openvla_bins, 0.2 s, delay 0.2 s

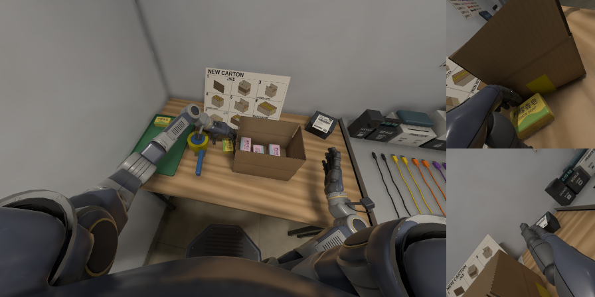R 348 43 575, -64 -64 43, 77 -53 36, 29, tips 55 104 75, 26 143 96, 5 153 102, -18 145 97, -40 123 85. L 5 -35 777, 14 55 83, -99 11 9, 88, tips 15 5 125, 22 -98 126, 4 -98 126, -13 -99 122, -27 -95 107. Base. Head 3 56. Camera 1435, 0 -56 -83

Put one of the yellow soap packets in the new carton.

128 128 128 128 128 128 78 128 128 128 128 128 128 128 128 128 128 128 128 128 128 128 128 130 130 128 128 128 234 128 128 128 128 128 128 128 128 128 128 128 128 128 128 128 128 128 128 128 128
